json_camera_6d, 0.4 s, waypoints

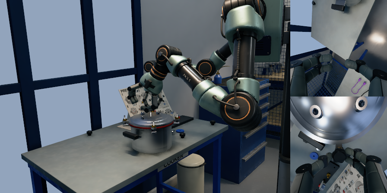R 45 57 1515, 4 98 20, -99 2 13, 27, tips 0 -22 145, 12 23 146, -12 22 147. L -29 37 993, -48 76 44, 74 62 -27, 25, tips 0 22 130, 12 -20 131, -12 -20 130. Base. Camera 556, -4 -98 -20
{"right": {"position": [0.045, 0.057, 1.515], "rotation": [-0.123, 0.202, -0.972, -0.992, 0.015, 0.129], "gripper": 0.027, "thumb": [0.000, -0.022, 0.145], "index": [0.012, 0.023, 0.146], "middle": [-0.012, 0.022, 0.147]}, "left": {"position": [-0.029, 0.037, 0.993], "rotation": [0.479, -0.198, 0.855, 0.738, 0.619, -0.270], "gripper": 0.025, "thumb": [0.000, 0.022, 0.130], "index": [0.012, -0.020, 0.131], "middle": [-0.012, -0.020, 0.130]}, "base": [0.000, 0.000, 0.000]}

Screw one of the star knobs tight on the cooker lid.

{"right": {"position": [0.045, 0.058, 1.514], "rotation": [-0.865, 0.134, -0.483, -0.499, -0.154, 0.852], "gripper": 0.012, "thumb": [0.000, -0.013, 0.143], "index": [0.012, 0.016, 0.145], "middle": [-0.012, 0.015, 0.145]}, "left": {"position": [-0.029, 0.037, 0.993], "rotation": [0.479, -0.198, 0.855, 0.738, 0.619, -0.269], "gripper": 0.025, "thumb": [0.000, 0.022, 0.130], "index": [0.012, -0.021, 0.130], "middle": [-0.012, -0.020, 0.130]}, "base": [0.000, 0.000, 0.000]}
